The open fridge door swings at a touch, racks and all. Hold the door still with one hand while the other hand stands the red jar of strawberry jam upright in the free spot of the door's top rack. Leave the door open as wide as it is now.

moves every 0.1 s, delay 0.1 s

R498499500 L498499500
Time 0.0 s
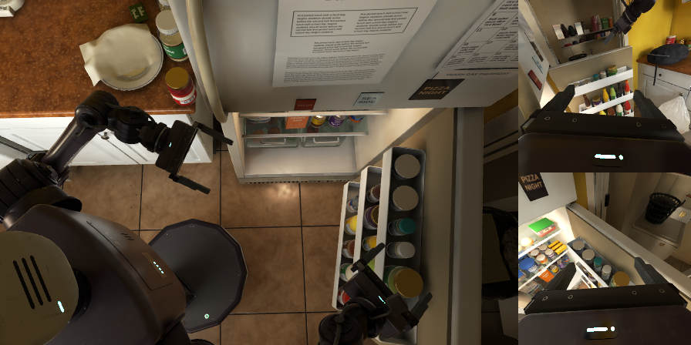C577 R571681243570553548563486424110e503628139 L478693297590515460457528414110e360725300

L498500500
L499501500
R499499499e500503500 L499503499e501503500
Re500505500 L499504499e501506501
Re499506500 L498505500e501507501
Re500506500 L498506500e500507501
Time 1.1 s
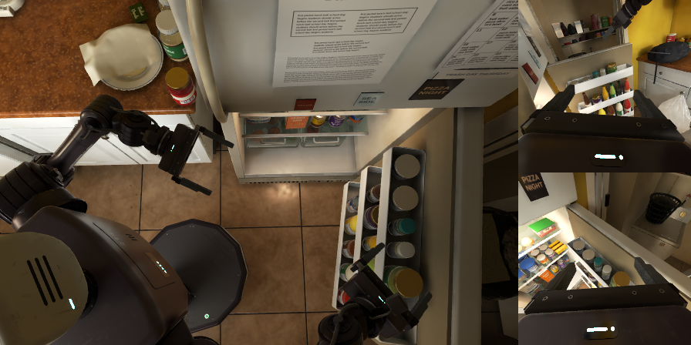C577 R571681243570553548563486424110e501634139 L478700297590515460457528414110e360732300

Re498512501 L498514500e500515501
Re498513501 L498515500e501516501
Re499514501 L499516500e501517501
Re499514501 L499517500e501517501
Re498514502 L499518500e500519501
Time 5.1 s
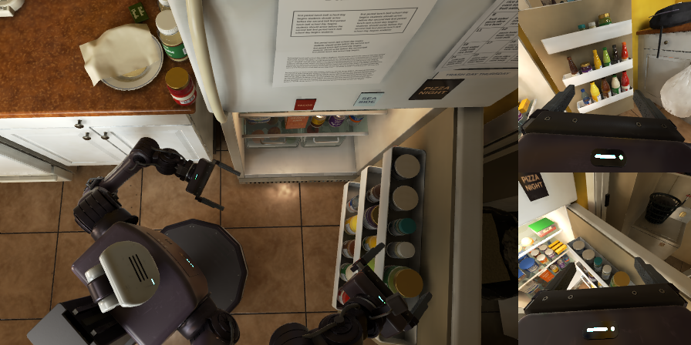C577 R571681243570553548563486424110e486682155 L478774297590515460457528414110e360806300

hold
R498507502502497501500e511508493 L504503499499499503500
R498514504504494502500e523519486 L510507499499498506500
R499522505505491502500e531529481 L517511498498496510500
R497528508507488503500 L522514497497495513500
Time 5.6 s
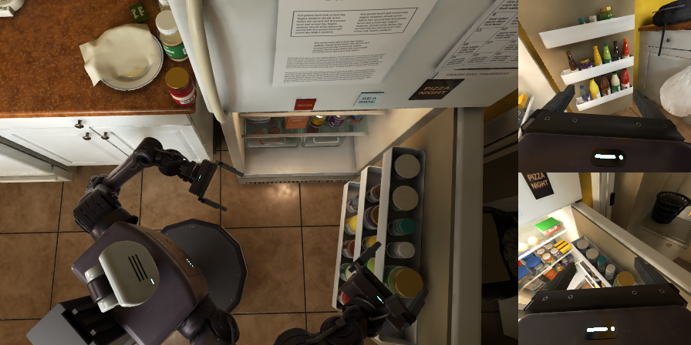C577 R571685245565553554568490428110e491686152 L481776297590520462458524413110e362806303

R493531511508487503500 L524515497497494514500
R491531513509486503500 L525516498496493514500
R488530516509486503500 L524517498496492514500
R487529517508486502500 L524517497496491514500e534493520
R485527517508486501500 L523516498497490513500e531489522
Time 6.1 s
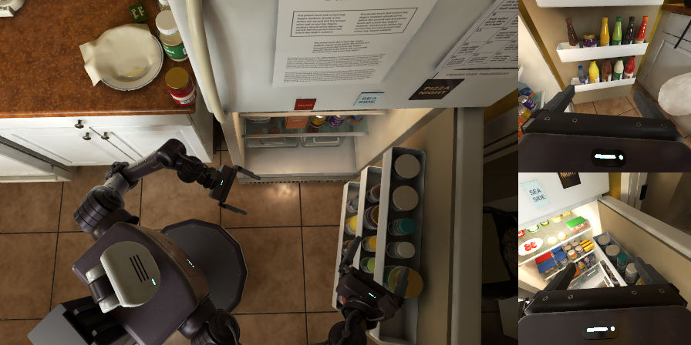C577 R566704253544544578586505449110e511715141 L497786295586544472467504406110e382804317

R483525519508487501500e523546500 L522515499497490512500e530487521
R479523523507487501500e507528497 L522515498496489512500e532486519
R475522524507487501500e496514494 L522515498496489511500e534485516
R471522526507487501500 L522515499497488510500e535484513
R468521529507487500500 L523515499497487510500e536488505
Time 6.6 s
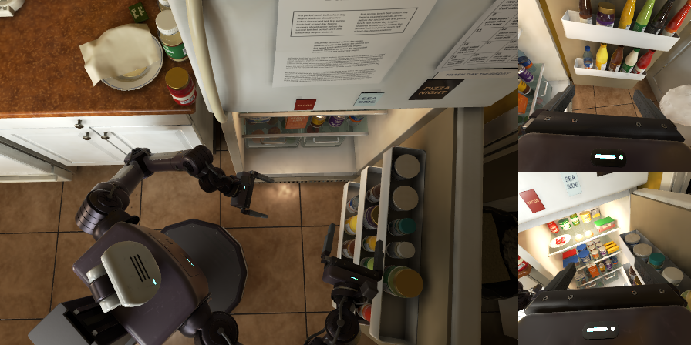C577 R556716264523534591595512471110e516729140 L509794295579559485486493401110e396798326

R466517531506487500500 L522515498497487509500e535489501
R464514533505487500500 L520514498497487508500e531488501
R461511534503488500500 L517512500497487506500e526491498
R460507534502490500500 L515511499497488504500e522496494
R460504533502491499500 L513510499497489503500e519499491
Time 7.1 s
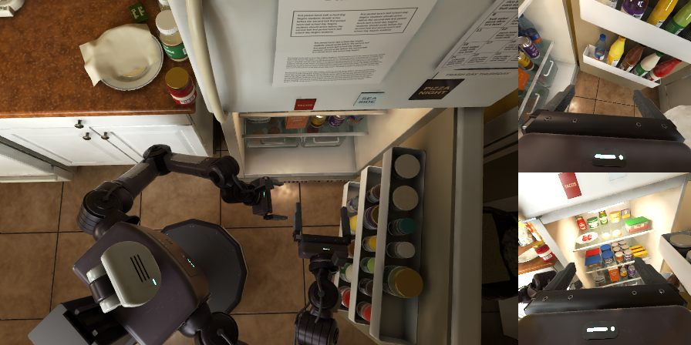C577 R534725284499525597599514498110e526736147 L522803294571571501515487402110e416791326

R460502533501491499500 L513508499497489503500
R459502533501491500500 L512508499498490502500
R459501532502492500500 L510508500498490501500
R459501532502492499500 L509507500497490500500
R458501532501493499500e519511551 L508506499497490499500
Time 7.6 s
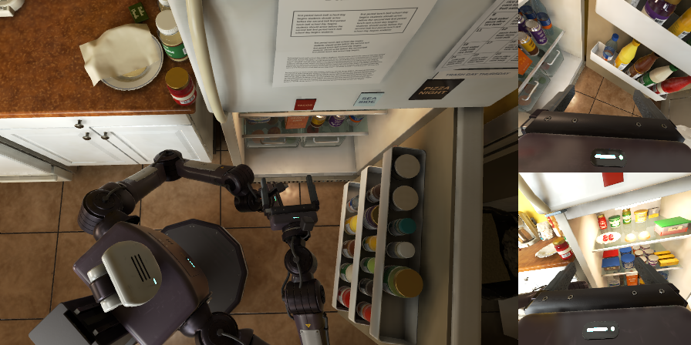C577 R515726301485522596598513513110e540746168 L529808295567573510533483407110e422791322

R458501531501494499500e514506550 L507506500497490498500
R458500530502495499500 L507505499497490497500
R458500529502496499500 L506505499497491497500
R458501528502496499500 L505505500496491496500
R457500528501497498500 L505504500496491495500
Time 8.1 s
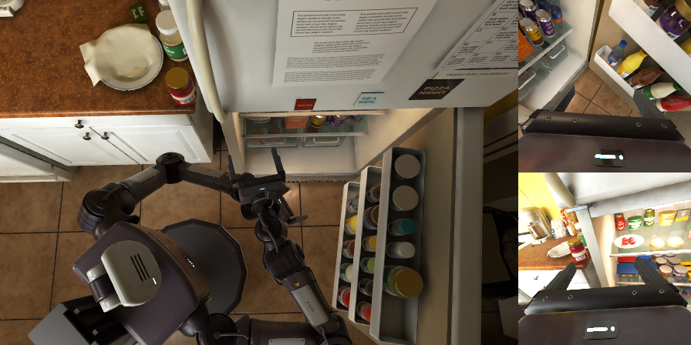C577 R490727319474520595597510524110e547750203 L534812294568571519550474417110e423792321

R456500527501499498500 L504504500496491495500
R456501525501501498500 L504504500496492495500
R456501524500502498500 L504504500497492495500
R456500523499504497500 L505504500497492495500
R456501522499505497500 L504504500496492495500
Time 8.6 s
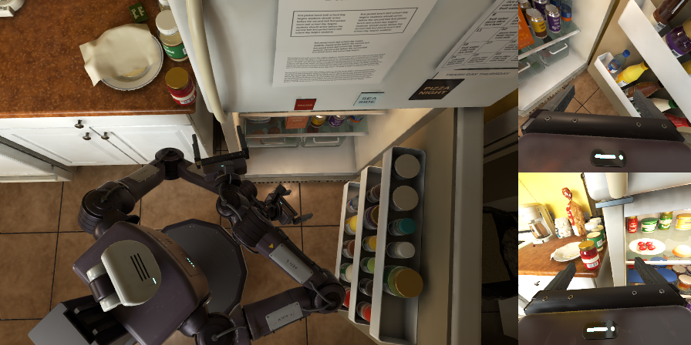C577 R468728332476520595597507523110e542746226 L536815294570567525559465427110e423790323

R456501523500505497500 L504504500496493495500
R458503524500505497500 L504504500496493496500
R463505525499505497500 L503503500497494496500
R469506526499504498500 L503502499498495496500
R477507524500503499500 L502502499498496497500
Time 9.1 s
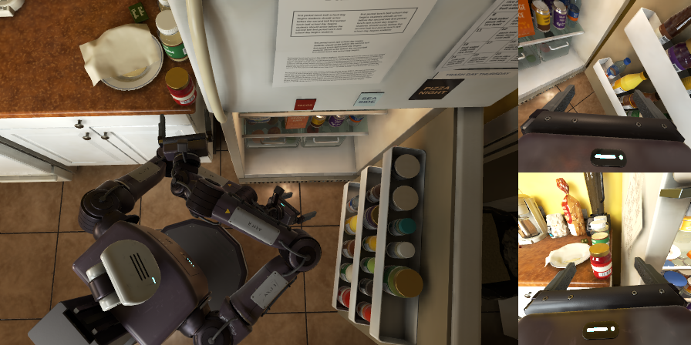C577 R446730346487523596599501513110e526735252 L539817295572563530565455438110e424787325

R486507520
R493506515 L501500499
R497504510500500499500
R498502504 L500500499500499500500
hold
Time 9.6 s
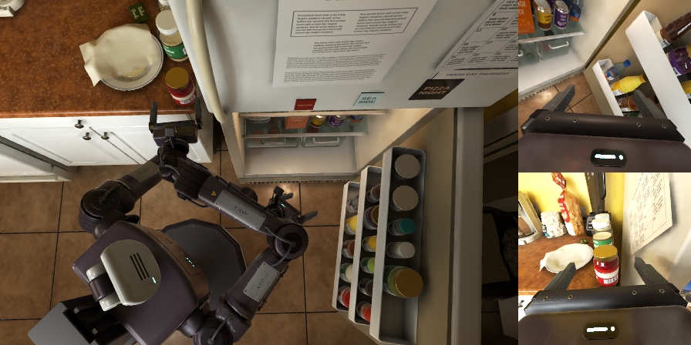C577 R440733356489523597599500511110e517734259 L540818295572562531566453441110e425786326

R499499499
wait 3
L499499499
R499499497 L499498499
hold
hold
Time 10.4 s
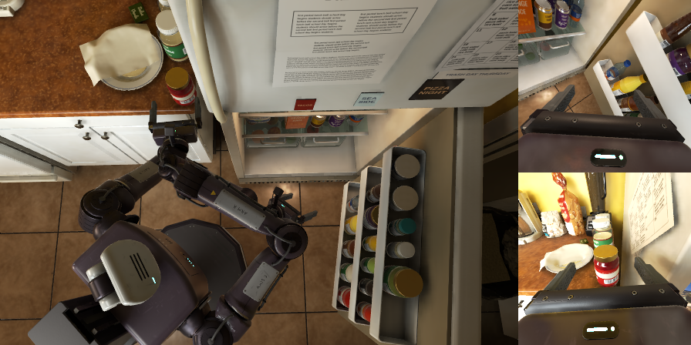C577 R440733356489523597599500511110e517733260 L539817294572562531566453441110e425786325

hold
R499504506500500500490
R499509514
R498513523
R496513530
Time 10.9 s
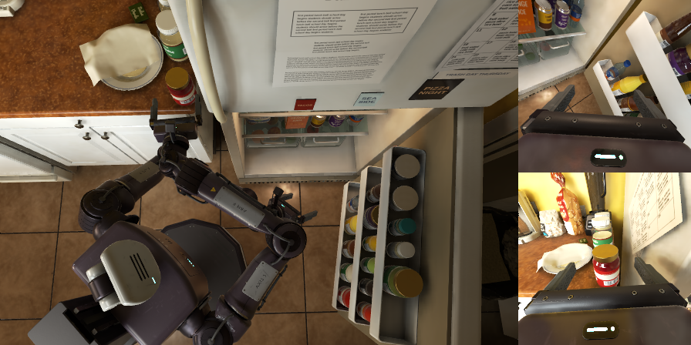C577 R439736360489523597599500511110e516734260 L539817294572562531566453441110e425786325

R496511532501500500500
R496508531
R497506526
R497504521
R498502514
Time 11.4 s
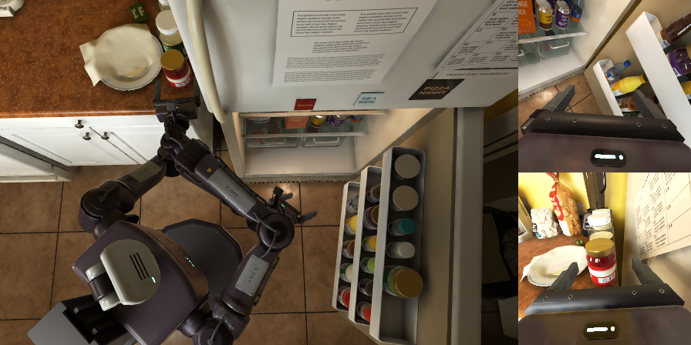C577 R438742377490523597599500511100e509733265 L539817295572562531566453441110e425786325

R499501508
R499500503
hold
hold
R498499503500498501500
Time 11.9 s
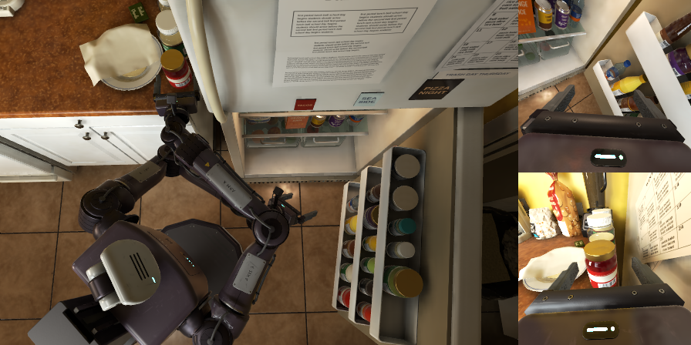C577 R437743381489523597599500511100e506733266 L539817294572562531566453441110e425786325

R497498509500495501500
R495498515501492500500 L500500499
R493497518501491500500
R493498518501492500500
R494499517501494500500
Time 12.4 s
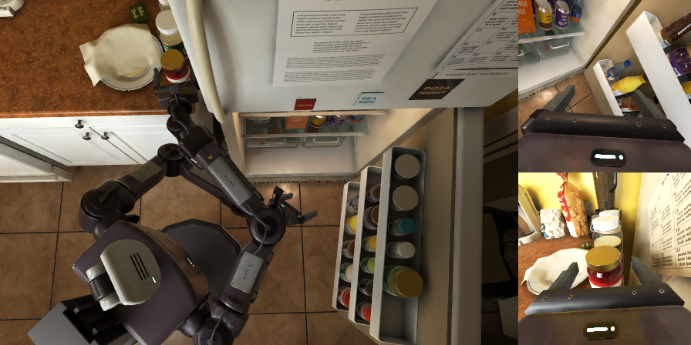C577 R435742389478522595597500523100e504733267 L539818294572562531566453441110e425786325

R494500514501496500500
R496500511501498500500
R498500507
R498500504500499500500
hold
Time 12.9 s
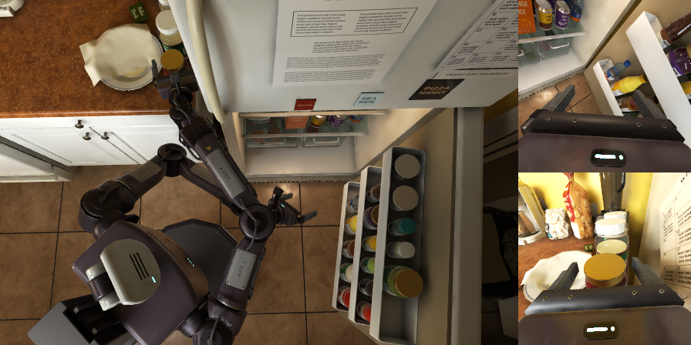C577 R432743396472521594596500528100e498733270 L539817294572562531566453441110e425786325

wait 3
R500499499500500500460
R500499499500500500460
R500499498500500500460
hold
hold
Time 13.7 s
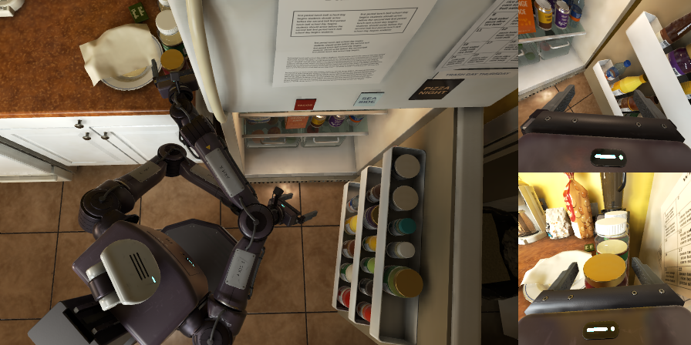C577 R432743396472521594596500529099e497733270 L539817294572562531566453441110e425786325

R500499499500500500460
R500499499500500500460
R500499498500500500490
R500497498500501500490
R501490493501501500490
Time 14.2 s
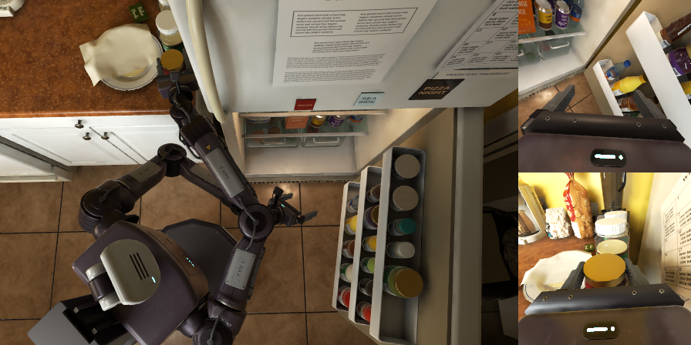C577 R432743396472521594596500529070e497733270 L539817294572562531566453441110e425786325

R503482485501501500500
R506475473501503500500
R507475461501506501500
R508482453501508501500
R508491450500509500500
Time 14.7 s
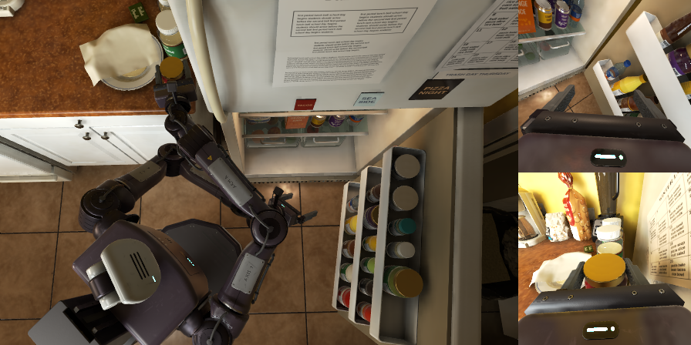C577 R435734383479521595598500521070e505729266 L539817294572562531566453441110e425786325

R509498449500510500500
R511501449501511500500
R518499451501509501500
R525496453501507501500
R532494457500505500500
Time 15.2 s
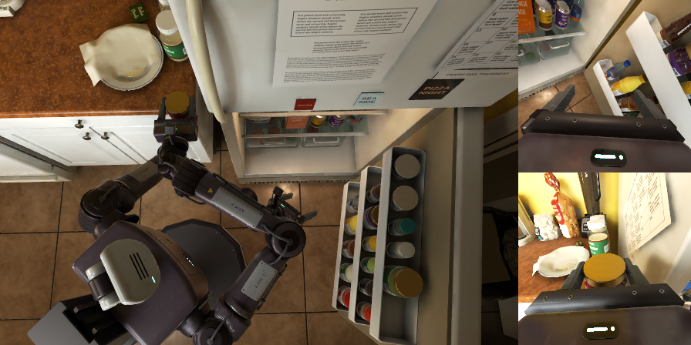C577 R443734356496521598600500504070e516732260 L539817294572562531566453441110e425786325

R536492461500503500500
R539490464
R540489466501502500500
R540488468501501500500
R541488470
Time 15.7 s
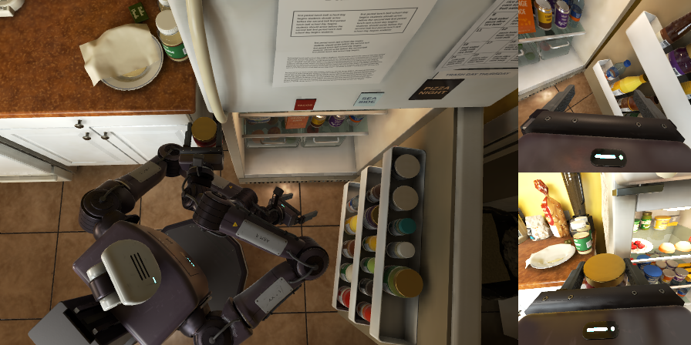C577 R466730334500521598600500500070e534737243 L540818294572562531566453441110e425786325

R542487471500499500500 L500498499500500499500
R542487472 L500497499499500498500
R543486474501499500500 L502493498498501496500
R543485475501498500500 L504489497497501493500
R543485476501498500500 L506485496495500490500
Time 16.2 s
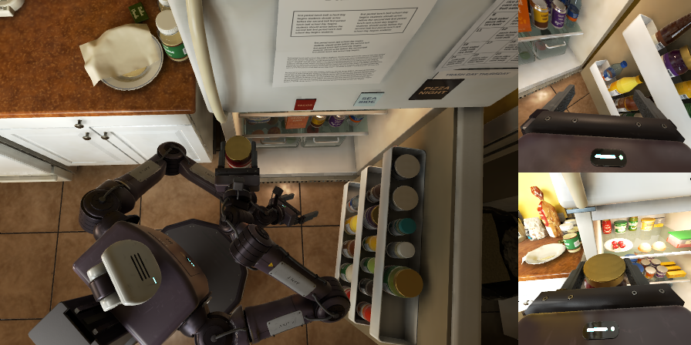C577 R488725321498522598600500502070e544742221 L541815294575559530563449442110e425785326

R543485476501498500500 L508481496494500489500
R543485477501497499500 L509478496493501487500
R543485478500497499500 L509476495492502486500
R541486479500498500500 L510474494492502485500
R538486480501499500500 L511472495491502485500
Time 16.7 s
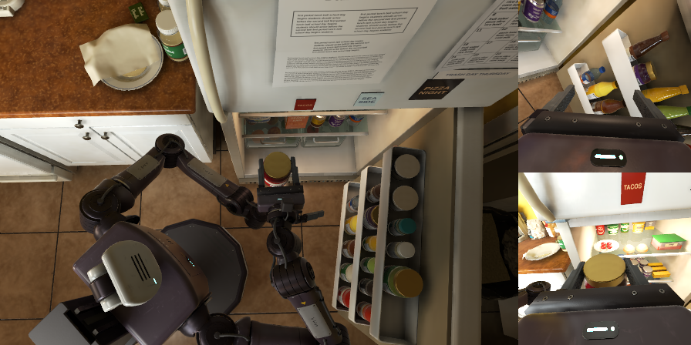C577 R515717307492522597600500508070e546748188 L547803291589541521545426450110e424778332

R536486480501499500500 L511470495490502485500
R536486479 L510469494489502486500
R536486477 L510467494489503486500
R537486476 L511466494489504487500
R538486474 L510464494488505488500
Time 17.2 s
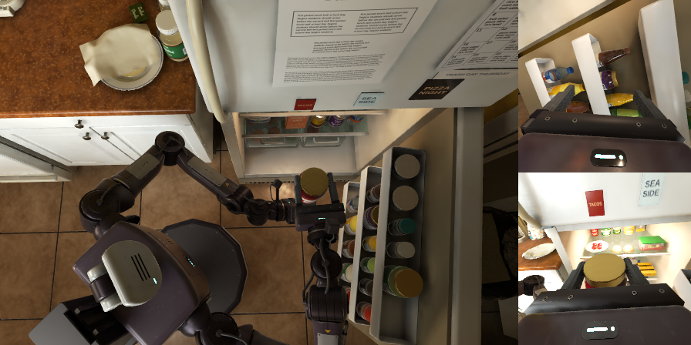C577 R535711296491521597600500509070e543747176 L553788288597521511523410464110e424777333

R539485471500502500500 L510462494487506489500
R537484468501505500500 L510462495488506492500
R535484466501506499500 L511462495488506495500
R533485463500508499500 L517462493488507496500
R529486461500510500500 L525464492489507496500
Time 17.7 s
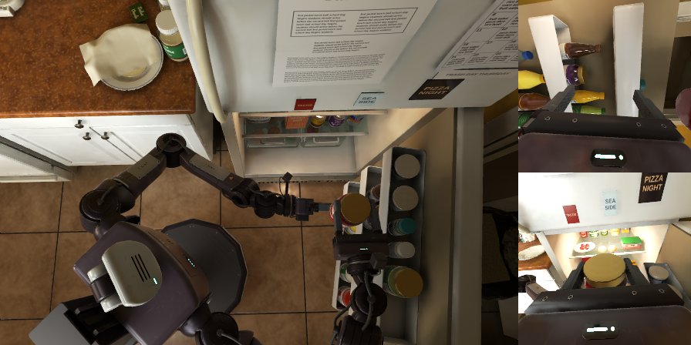C577 R557704279498521598600500502070e538743163 L560767285600506497506401485110e426777331

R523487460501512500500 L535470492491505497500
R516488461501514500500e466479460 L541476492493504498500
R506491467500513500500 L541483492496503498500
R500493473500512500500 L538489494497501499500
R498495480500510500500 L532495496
